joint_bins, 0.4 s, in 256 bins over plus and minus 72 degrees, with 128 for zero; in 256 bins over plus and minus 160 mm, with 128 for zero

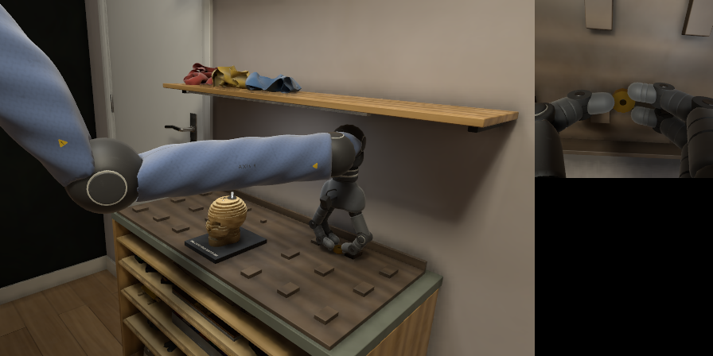R joints 28 14 34 66 -37 -97 -74, 799 -645 26, 2 0 -100, 26 97 0, 17, tips 0 -23 159, 15 13 160, -15 20 160. Torso joints 946. Base. Camera -22 -901 441, 84 47 -28, 50 -87 4

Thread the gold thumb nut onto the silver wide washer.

123 124 133 137 126 124 127 3 128 129 127 128 127 128 128 128 128 128 128 128 128
